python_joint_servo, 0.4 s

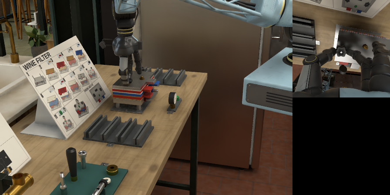R joints -48 68 -69 102 71 66 19, 732 43 135, 0 0 -100, 43 -90 0, 28, tips 0 -27 175, 30 100 175, 0 25 177, -30 98 175. Torso joints 630. Camera -209 1205 684, 54 -74 -39, -81 -58 -2
arm.servo_j([-0.837, 1.184, -1.205, 1.777, 1.234, 1.157, 0.328])
arm.gripper.move(0.028)
arm.move_thumb(0.000, -0.027, 0.175)
arm.move_index(0.030, 0.100, 0.175)
arm.move_middle(0.000, 0.025, 0.177)
arm.move_ring(-0.030, 0.098, 0.175)
torso.move(0.630)

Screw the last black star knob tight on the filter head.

arm.servo_j([-0.857, 1.241, -1.271, 1.779, 1.293, 1.224, 1.005])
arm.gripper.move(0.014)
arm.move_thumb(0.000, 0.003, 0.162)
arm.move_middle(0.000, -0.019, 0.154)
arm.move_ring(-0.030, 0.098, 0.176)
